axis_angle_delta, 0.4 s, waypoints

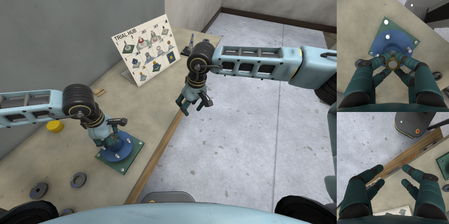R 454 -96 181, 0 0 -100, -43 90 0, 38, tips 19 -27 131, 19 27 131, -19 28 131, -19 -27 132. L 343 217 139, 0 0 -100, -100 -4 0, 5, tips 19 10 130, 19 -11 132, -19 -11 130, -19 10 132. Base. Camera 126 0 620, 57 -1 -82, -2 -100 0

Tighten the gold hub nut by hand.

right position: 0.0 0.0 0.0; rotation: 0.99 -0.14 -0.08 0.1; gripper: 3.8; thumb: 0.0 0.0 0.0; index: 0.0 0.1 0.0; middle: 0.0 0.1 0.0; ring: 0.0 0.0 0.0
left position: 0.0 0.0 0.0; rotation: 0.00 0.00 -1.00 50.8; gripper: 0.0; thumb: -0.1 -0.7 -0.3; index: 0.0 1.9 -0.9; middle: 0.0 1.4 -0.6; ring: 0.0 -2.1 -1.0
base: 0.0 0.0 0.0
